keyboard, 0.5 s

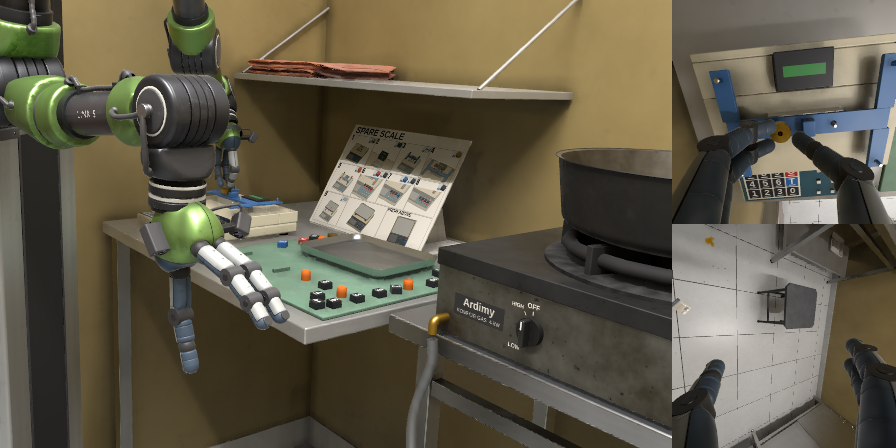R -99 275 691, 45 81 -38, 62 -59 -53, 126, tips 0 -75 146, 12 74 147, -12 74 147. L -265 306 1834, 1 100 0, 50 0 -87, 17, tips 0 17 145, 12 -17 146, -12 -16 146. Base. Camera 423, 1 21 98, 100 -5 0

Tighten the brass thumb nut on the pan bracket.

L> d1 w2 q53 index 0 0 1
